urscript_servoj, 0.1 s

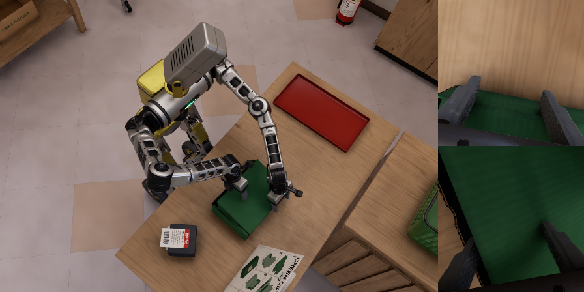R joints 119 26 -122 105 -86 61 -14, 475 -98 916, 29 0 -96, 96 -1 29, 72. L joints 95 -6 -113 35 -80 67 42, 641 6 877, 31 0 -95, 0 -100 0, 70. Torso joints 346. Base. Camera 724 -606 2448, -26 36 -90, 75 66 5
servoj([2.0727, 0.4543, -2.1363, 1.8408, -1.5019, 1.0722, -0.2500]) # right
rq_move(87) # right
servoj([1.6511, -0.1109, -1.9744, 0.6191, -1.3976, 1.1625, 0.7399]) # left
rq_move(92) # left
set_torso([0.346])
set_base([0.000, 0.000, 0.0000])

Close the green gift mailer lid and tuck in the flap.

servoj([2.0669, 0.4527, -2.1377, 1.8383, -1.4962, 1.0724, -0.2534]) # right
rq_move(84) # right
servoj([1.6498, -0.1125, -1.9743, 0.6153, -1.3970, 1.1633, 0.7362]) # left
set_base([0.000, 0.000, -0.0001])
